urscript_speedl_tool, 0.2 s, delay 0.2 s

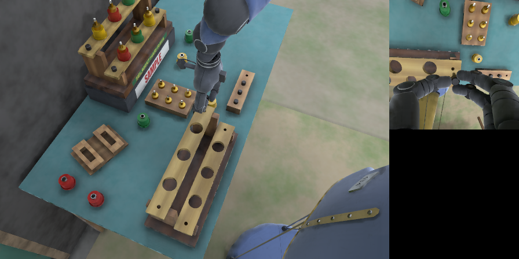R 49 712 520, 3 100 6, 38 -7 92, 4, tips 0 -16 159, 15 14 161, -15 7 159. Base. Camera 944, 2 86 50, 100 -2 0

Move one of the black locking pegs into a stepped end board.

speedl(in_tool([0.000, 0.000, 0.000, 0.00, 0.00, 0.00]), a=5)
rq_move(255)
set_thumb([0.000, 0.000, 0.000])
set_index([0.000, 0.000, 0.000])
set_middle([0.000, 0.008, 0.008])
set_base([0.000, 0.000, 0.00])
